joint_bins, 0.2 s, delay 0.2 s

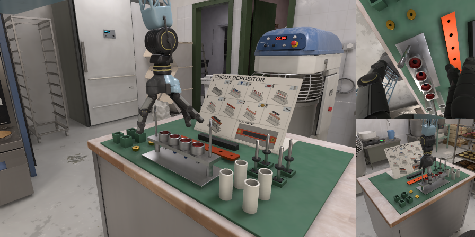R joints -29 58 -7 116 44 9 17, 560 213 1036, 1 0 -100, 81 -58 0, 152, tips 0 -87 177, 30 122 160, 0 89 178, -30 124 157. Torso joints 894. Camera -15 -260 1277, 78 56 -28, 58 -82 -2

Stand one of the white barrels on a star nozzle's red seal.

130 127 129 130 128 127 127 245 128 136 128 128 127 129 128 123 128 128 128 128 128
